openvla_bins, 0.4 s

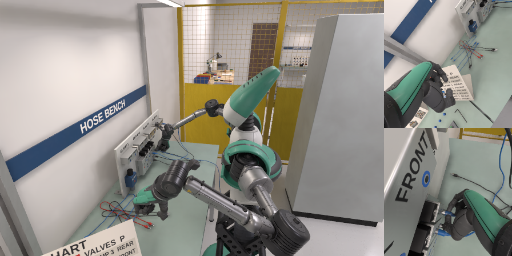R -258 171 1574, -59 81 4, 23 12 97, 0, tips 16 36 106, 19 56 108, 7 45 63, -10 43 56, -22 42 51. L -113 264 661, 0 92 40, 81 24 -54, 10, tips 17 -29 107, 18 -65 108, 6 -44 74, -10 -40 66, -21 -39 60. Base. Camera 886, -1 -92 -40

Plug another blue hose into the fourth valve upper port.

122 127 129 128 128 128 1 128 128 128 128 128 128 128 128 128 128 128 128 128 128 128 128 128 128 128 128 128 26 128 128 128 128 128 128 128 128 128 128 128 128 128 128 128 128 128 128
